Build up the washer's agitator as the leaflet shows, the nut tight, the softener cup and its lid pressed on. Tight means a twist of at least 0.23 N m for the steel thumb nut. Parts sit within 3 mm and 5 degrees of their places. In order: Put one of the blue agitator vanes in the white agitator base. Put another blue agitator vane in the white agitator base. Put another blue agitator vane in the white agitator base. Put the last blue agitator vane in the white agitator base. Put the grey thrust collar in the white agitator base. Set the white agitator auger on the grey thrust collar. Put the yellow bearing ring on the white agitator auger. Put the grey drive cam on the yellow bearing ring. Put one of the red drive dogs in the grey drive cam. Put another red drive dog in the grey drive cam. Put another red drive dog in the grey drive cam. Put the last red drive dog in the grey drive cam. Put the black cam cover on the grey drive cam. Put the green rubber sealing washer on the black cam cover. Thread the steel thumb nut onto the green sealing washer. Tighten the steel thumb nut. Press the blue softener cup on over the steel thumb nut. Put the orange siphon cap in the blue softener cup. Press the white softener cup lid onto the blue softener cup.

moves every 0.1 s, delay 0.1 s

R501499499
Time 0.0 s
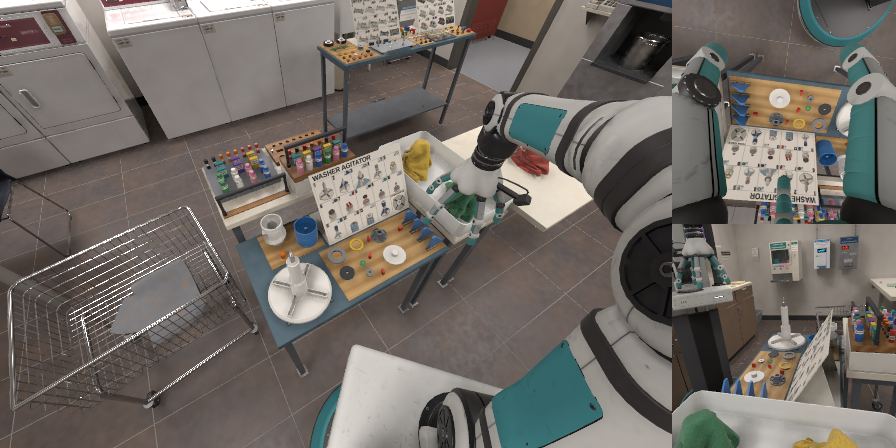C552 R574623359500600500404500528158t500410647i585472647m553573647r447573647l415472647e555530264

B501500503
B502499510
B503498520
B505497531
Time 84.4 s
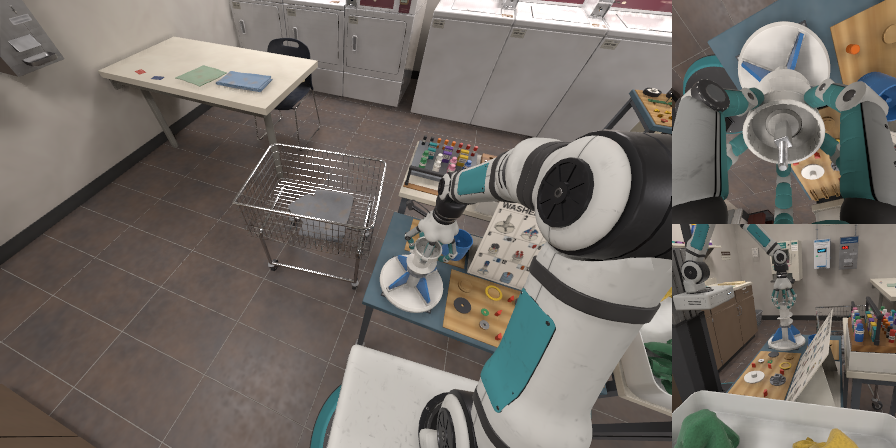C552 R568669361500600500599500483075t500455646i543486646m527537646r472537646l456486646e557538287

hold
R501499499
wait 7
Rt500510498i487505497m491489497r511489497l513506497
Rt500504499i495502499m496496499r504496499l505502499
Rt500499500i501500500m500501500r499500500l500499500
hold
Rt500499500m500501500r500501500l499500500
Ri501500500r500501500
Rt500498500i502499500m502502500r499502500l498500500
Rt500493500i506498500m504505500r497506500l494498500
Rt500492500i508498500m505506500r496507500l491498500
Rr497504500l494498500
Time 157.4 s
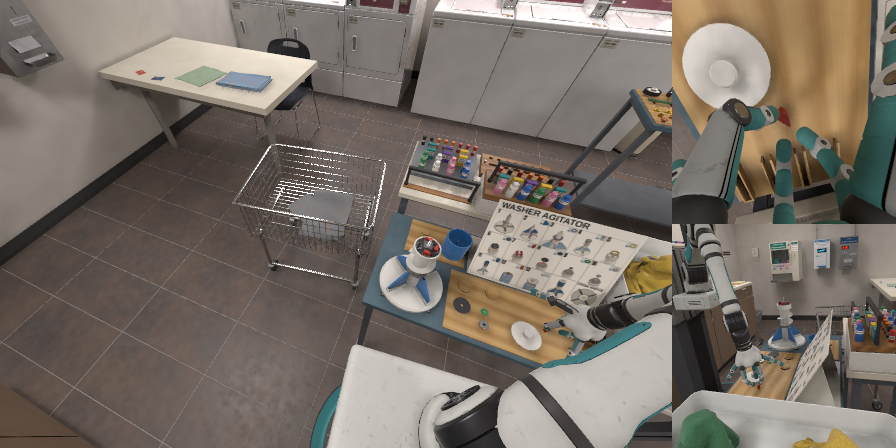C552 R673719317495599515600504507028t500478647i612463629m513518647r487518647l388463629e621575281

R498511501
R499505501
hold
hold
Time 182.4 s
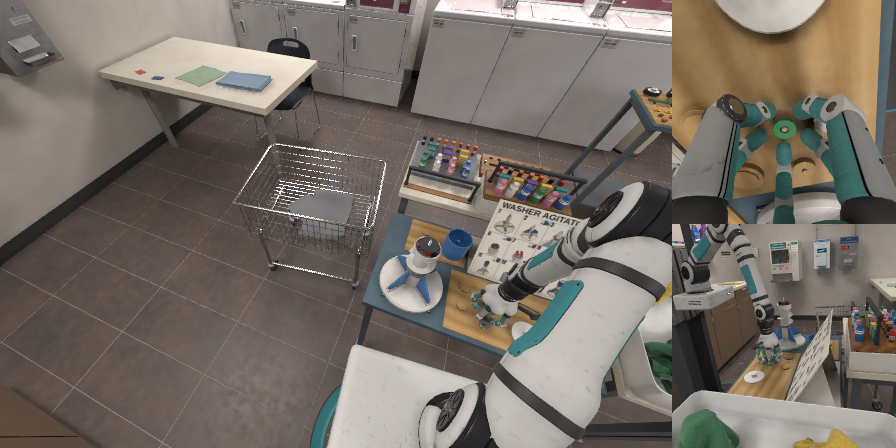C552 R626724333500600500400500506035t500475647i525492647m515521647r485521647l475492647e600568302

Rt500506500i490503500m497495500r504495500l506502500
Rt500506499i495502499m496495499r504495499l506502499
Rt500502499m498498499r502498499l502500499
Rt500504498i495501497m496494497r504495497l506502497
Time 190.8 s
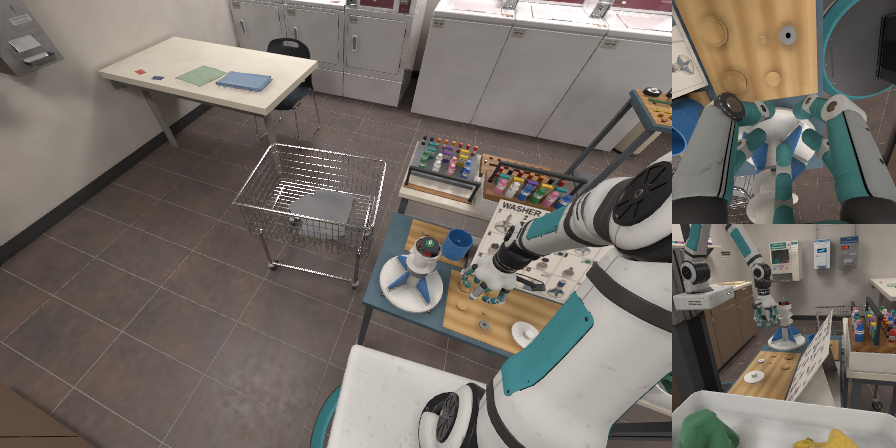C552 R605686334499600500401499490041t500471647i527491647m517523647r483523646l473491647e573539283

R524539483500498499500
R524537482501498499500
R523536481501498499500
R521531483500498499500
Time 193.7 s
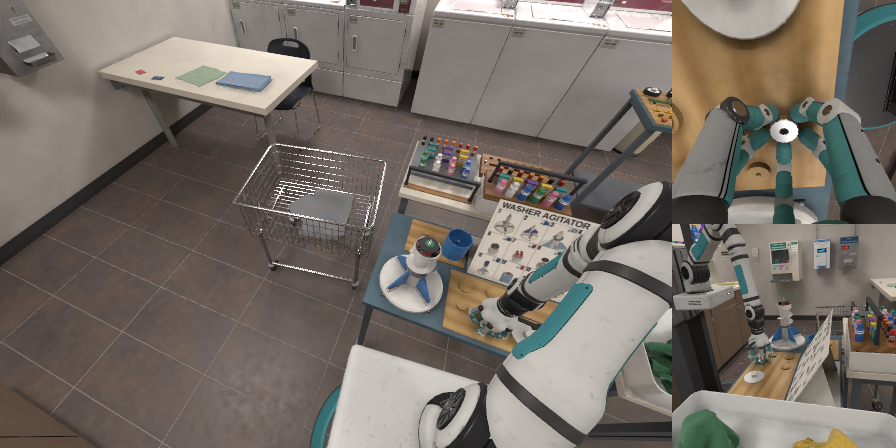C552 R621724322500600500401500485030t500477647i522493647m514519647r486519647l477493647e600565299

Rt500505500i496501500m497497500r503496500l505502500
Rt500502499i497501499m499498499r501499499l503501499
Rt500504497i493502496m496494496r503495497l507502496
Rt500507495i488503493m493490493r506491494l511503493
Rt500508495i488503493r507490494l512504493
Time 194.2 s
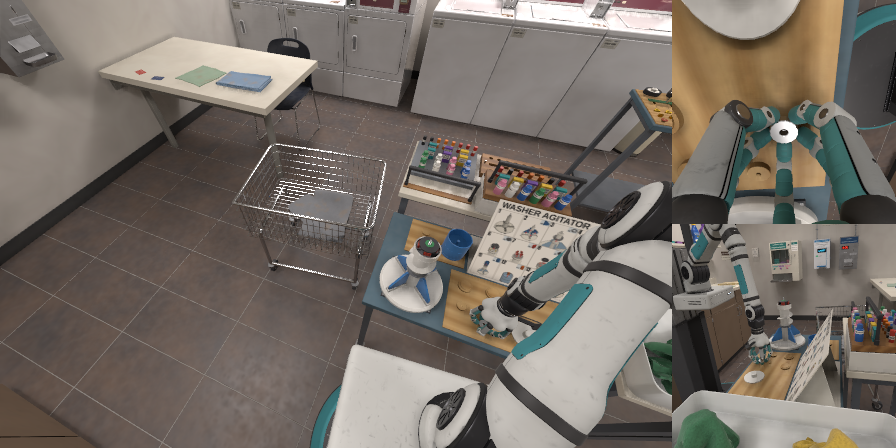C552 R621724322500600500401500485025t500480646i520494647m512517646r488517646l480494647e600565299

Rt500508496
R500497499i489504494r506491495
R500489499t500507497
R498480501500499500500
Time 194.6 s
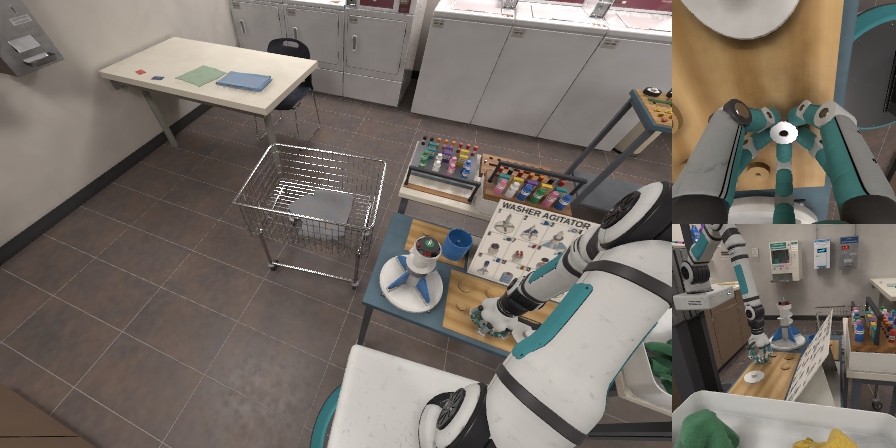C552 R621724322500600500401500485024t500480646i519494646m512516646r488517646l480494646e599563298

R491473507500495500500
R484469514500490500500
R480465517500487500500
R478461518500486500500
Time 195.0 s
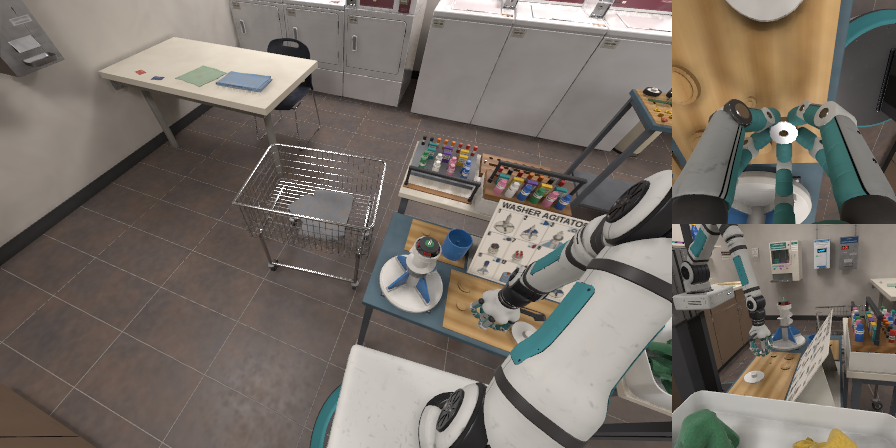C552 R617713325500600500403500477024t500480646i519494646m512516646r488517646l480494646e593556296

R478458518500485500500
R479456517500485501500
R480455515500486501500
R480455513500486501500
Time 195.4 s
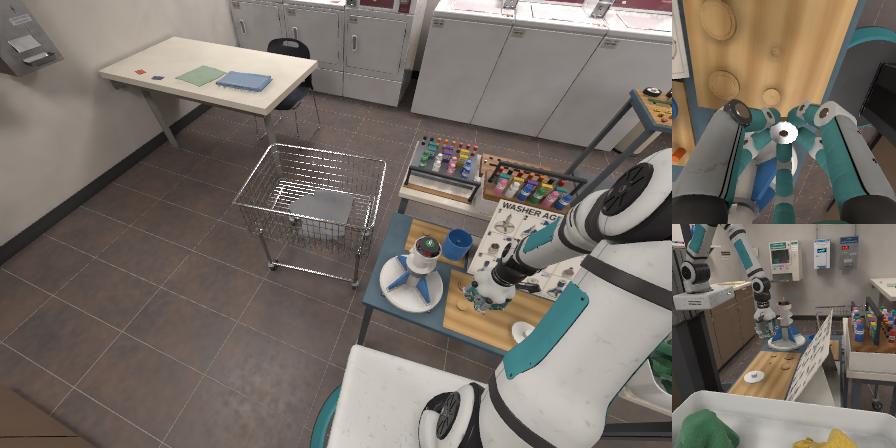C552 R608695333501600500410501455024t500480646i519494646m512516646r488517646l480494646e579545290

R480455512500486501500
R480455512500486500500
R479456512500486500500
R477458513500486501500
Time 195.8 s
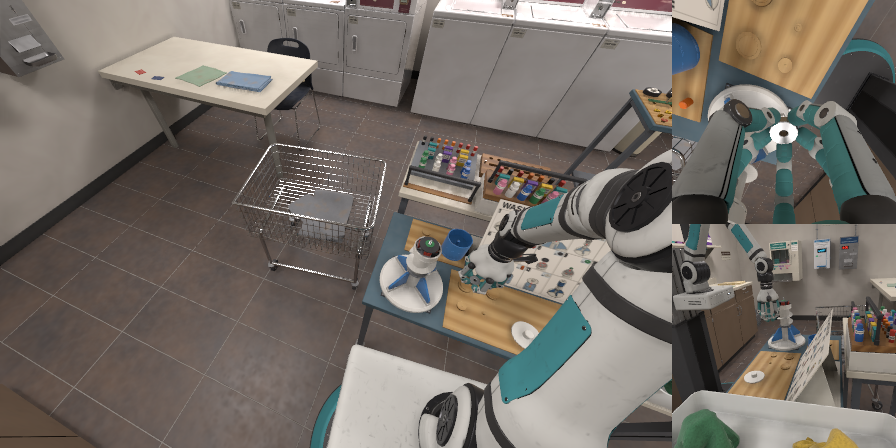C552 R599675339501600500422501437024t500480646i519494646m512516646r488517646l480494646e568536279

R475460514500486501500
R473462516500486501500
R469468520500486501500
R465475524500487500500
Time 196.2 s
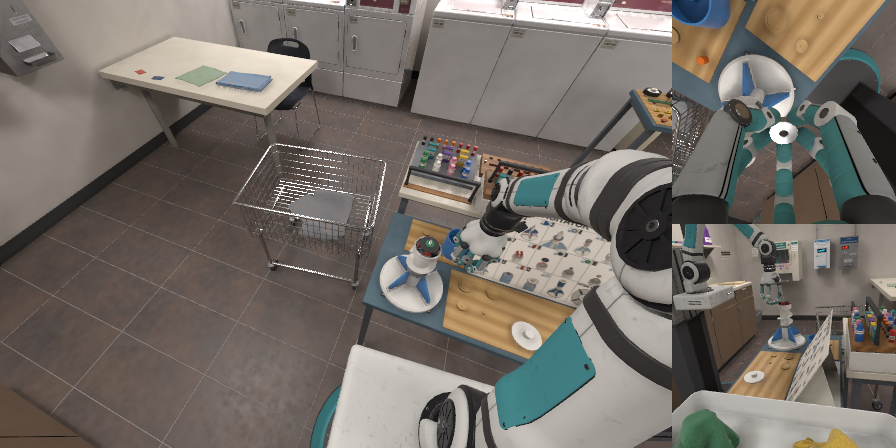C552 R587657346500600500438500422024t500480646i519494646m512516646r488517646l480494646e560532271

R465486525500488500500
R468494524500489501500
R475501520500491501500
R483505515500493501500
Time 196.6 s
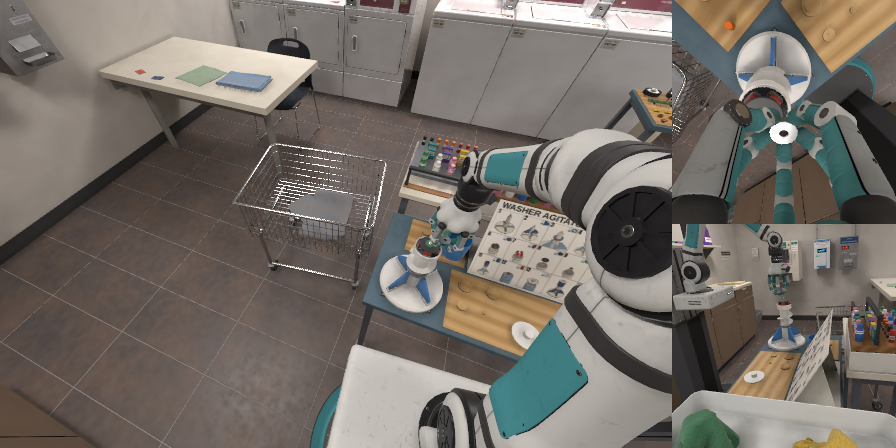C552 R572650357501600500454500411024t500480646i519494646m512516646r488517646l480494646e556532273

R492509507
R499510501m495490494l511505494
R501506498501500500500
hold
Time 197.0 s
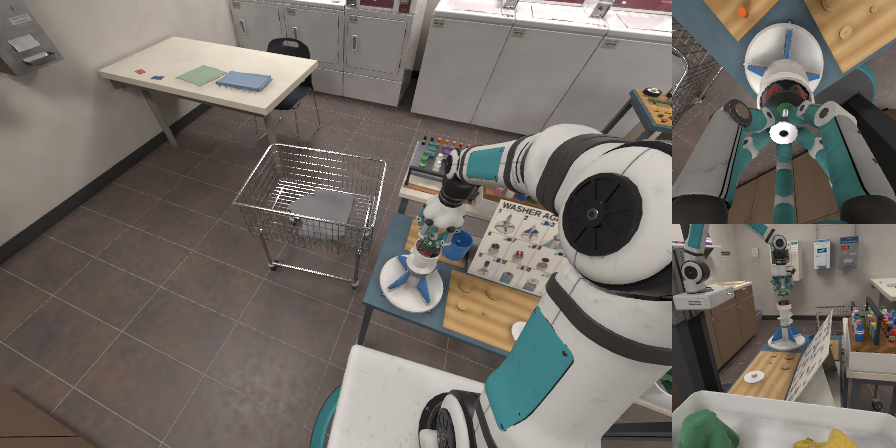C552 R567654362500600499460500408024t500480646i519494646m512516646r488517646l480494646e556534278

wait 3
R501499499
hold
R502499499
hold
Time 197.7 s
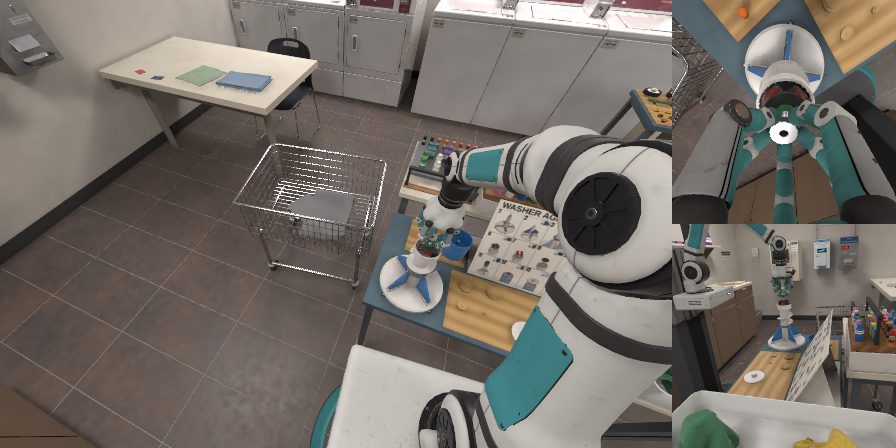C552 R567654362500600500460500408024t500480646i519494646m512516646r488517646l480494646e556534278

hold
Rm494491495r505490494l512503494
hold
R501500498
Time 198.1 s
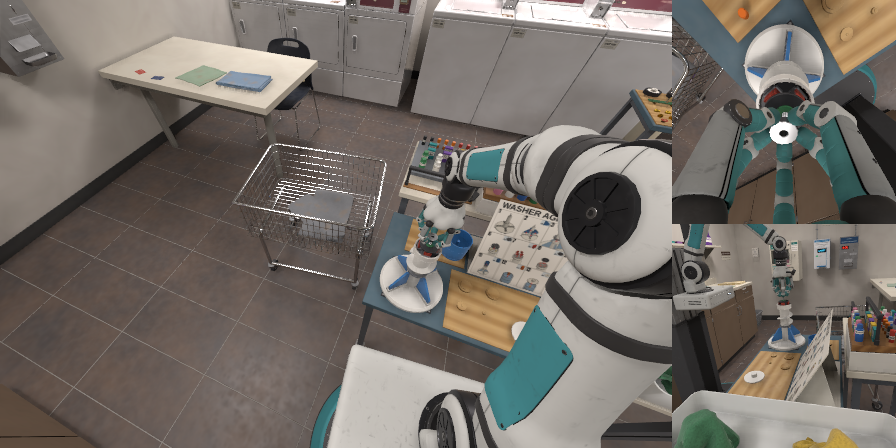C552 R568654362500600500460500408024t500480646i519494646m512516646r488517646l480493646e556534278

R502502498
R502504498
R501504498
R501504498
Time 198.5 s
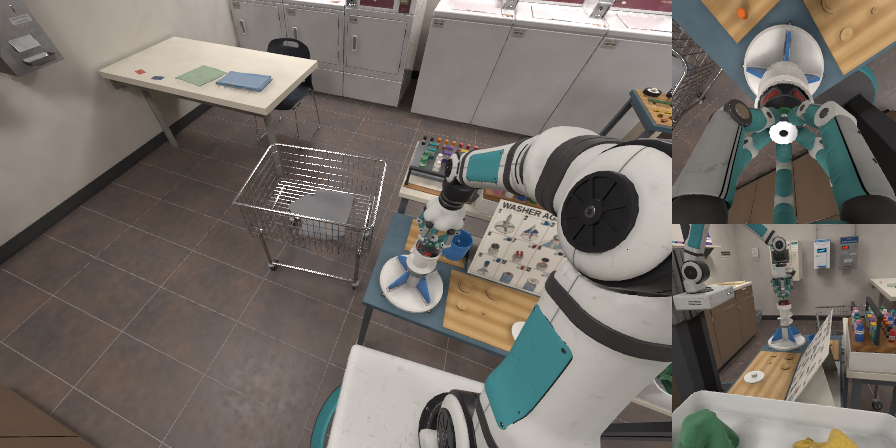C552 R568656361500600500460500408024t500480646i519494646m512516646r488516645l480493646e556534279

R501504498
R501504499
R500504499r506491495l511505494
R500503499
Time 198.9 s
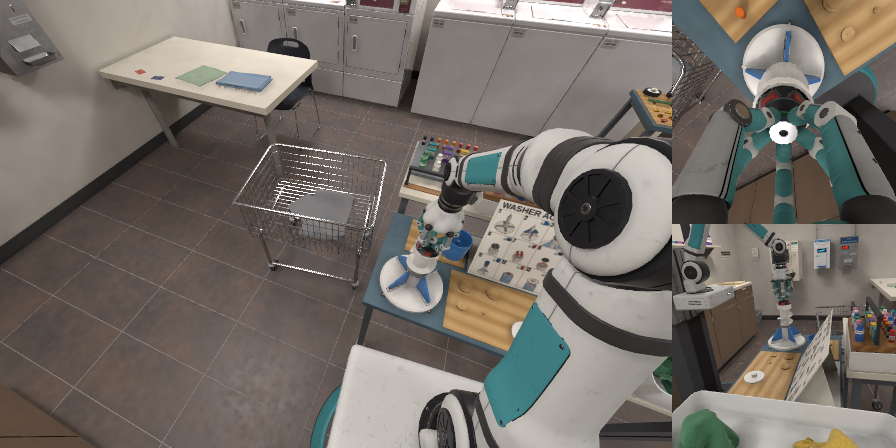C552 R568658361500600500460500408024t500480646i519494646m512516646r488516645l480493646e556535280

hold
hold
R501501498500521500500
R500500498500543500500
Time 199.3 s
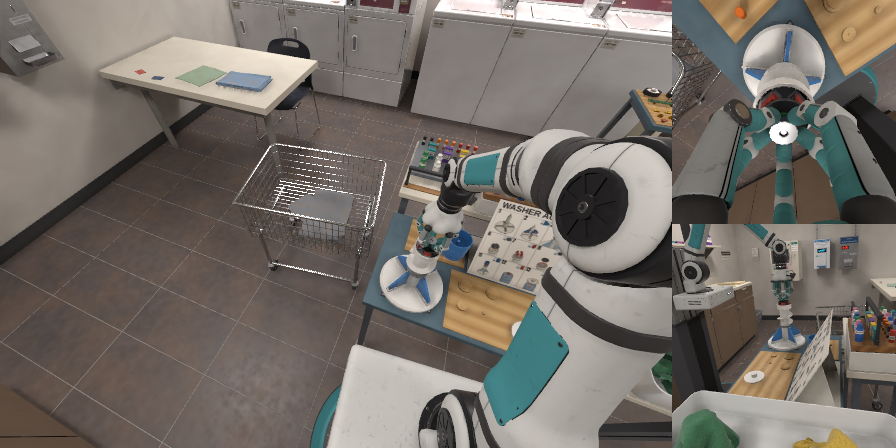C552 R568659361500600500456500410024t500480646i519494646m512516646r488517645l480494646e556535281

R500500498500550500500
R501500499500550501500
R501500499500551501500
R501500498500552500500
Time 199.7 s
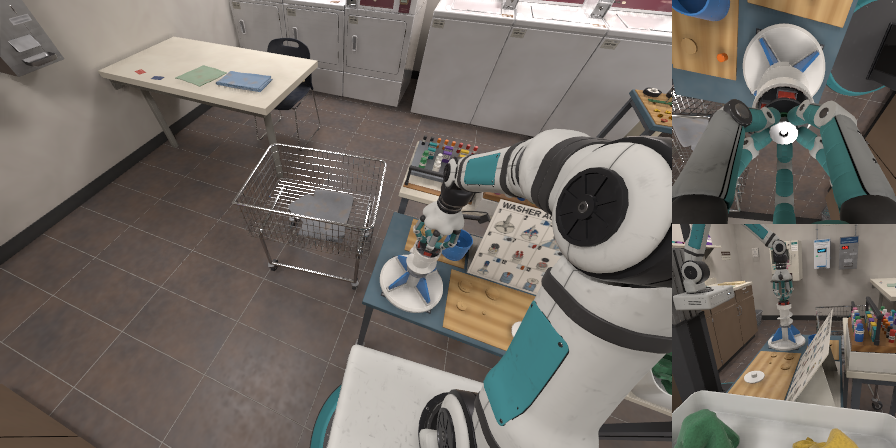C552 R568659361500600500403500474024t500480646i519494646m512516646r489517645l480494646e556535281

R501500498500552500500
R501500498500552500500
R501500498500551500500
R501500498500551500500
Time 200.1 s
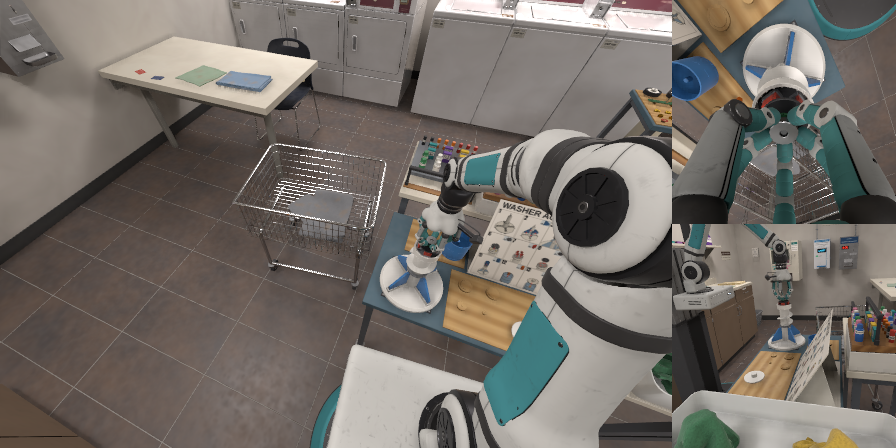C552 R568659361500600500409500542024t500480646i519494646m512516646r489517645l480494646e556535280

R501500498500552500500r504490495l512503494
R501500498500552500500
R501500498500551500500
R501500498500551500500
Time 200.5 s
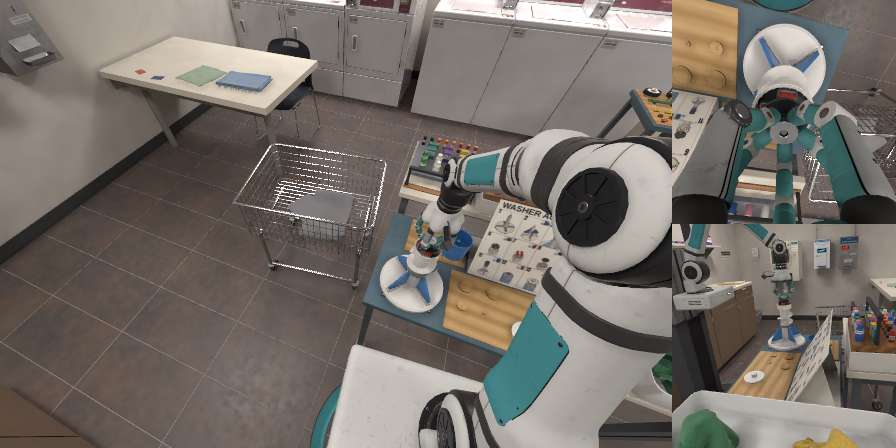C552 R568659361500600500465500594024t500480646i519494646m512516646r488517645l481494646e556535280

R501500498500551500500
R501500498500550500500
R501500498501550500500
R501500498501551500500
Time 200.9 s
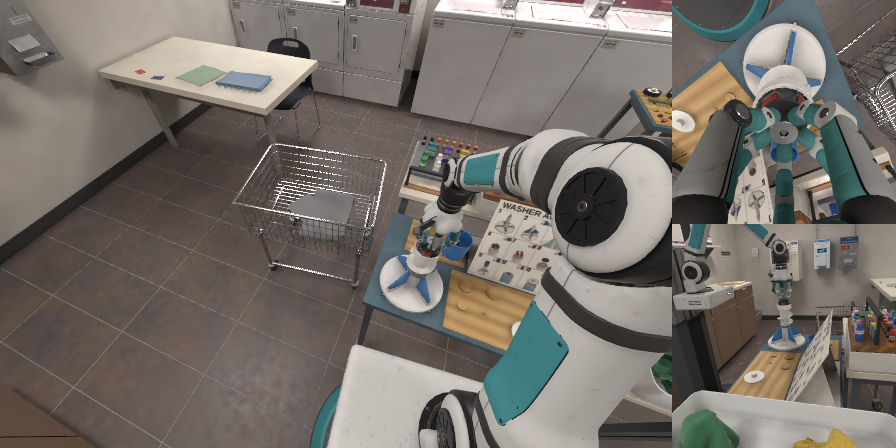C552 R568659361500600500540500591024t500480646i519494646m512516646r488517645l481494646e556535281

R501500498500552501500
R501500498500552501500
R501500498500552500500
R501500498500551500500
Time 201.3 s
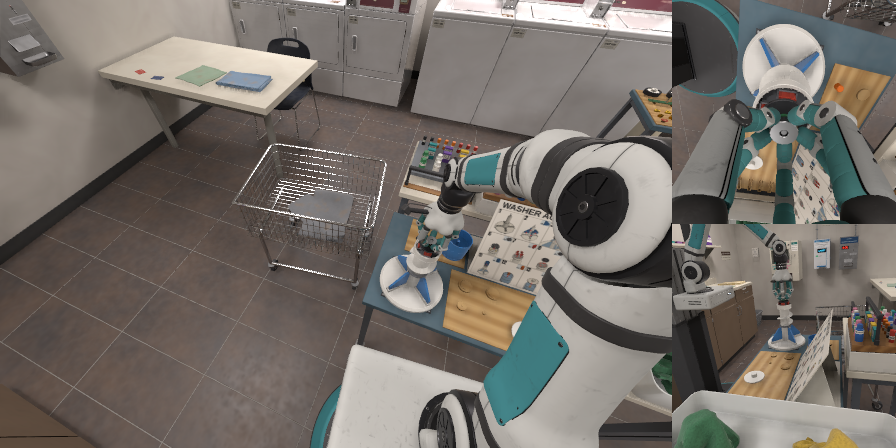C552 R568659361500600500593500536024t500480646i519494646m512516646r488517645l481494646e556535280

R501500498500550500500
R501500498500551500500
R501500498500551500500
R501500498500550500500
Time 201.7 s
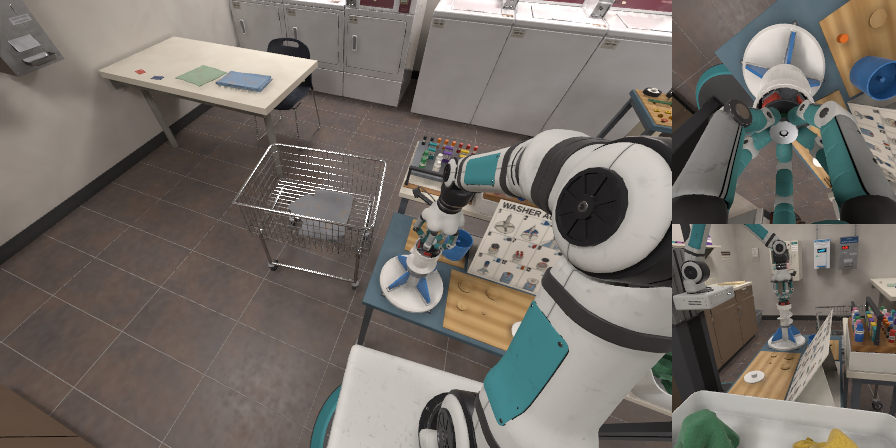C552 R568659361500600500592500460024t500480646i519494646m512516646r488517645l481494646e556535280

R501500498500550500500
R501500498500550500500
R501500498500550500500t500508496m493492495r504490495
R501500498500540500500
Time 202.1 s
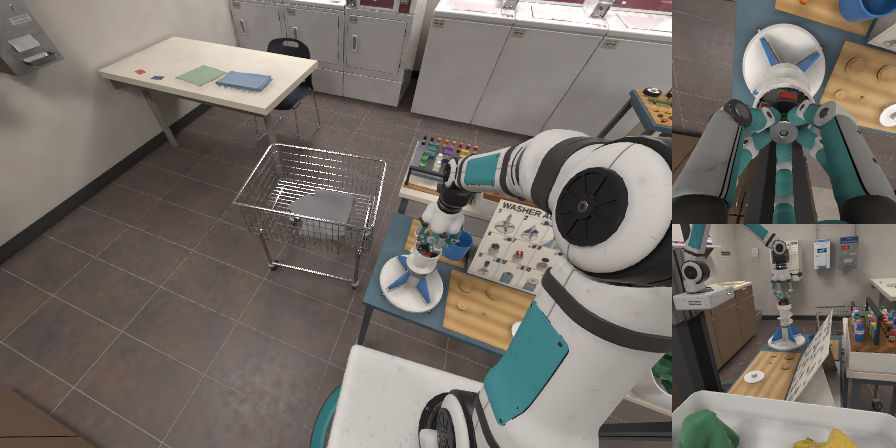C552 R568659361500600500538500407024t500480646i519494646m512516646r488517645l481493646e556535280

R501500498500520500500
hold
hold
R500499498t500506497i491503495m495493496r504493496l509503495
